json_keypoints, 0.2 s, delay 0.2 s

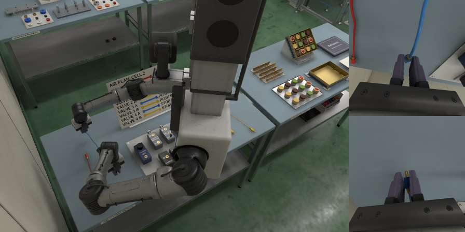R 637 -266 83, 10 -9 -99, -71 -70 0, 14. L 395 -18 83, -9 9 -99, -72 -70 0, 14. Base. Camera 88 733 1422, 2 -66 -76, -100 -8 4
{"right": {"points": [625.5, -255.2, 201.5, 649.1, -254.5, 82.6, 625.0, -278.1, 82.5]}, "left": {"points": [405.2, -29.0, 201.9, 382.4, -29.7, 82.9, 406.6, -6.2, 82.9]}, "base": [0.0, 0.0, 0.000]}

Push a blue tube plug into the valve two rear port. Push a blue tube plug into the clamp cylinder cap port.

{"right": {"points": [638.7, -268.5, 238.3, 632.9, -247.2, 119.9, 618.6, -261.2, 119.8]}, "left": {"points": [391.9, -15.8, 237.4, 398.9, -37.0, 119.0, 413.2, -23.1, 119.1]}, "base": [0.0, -0.1, 0.000]}
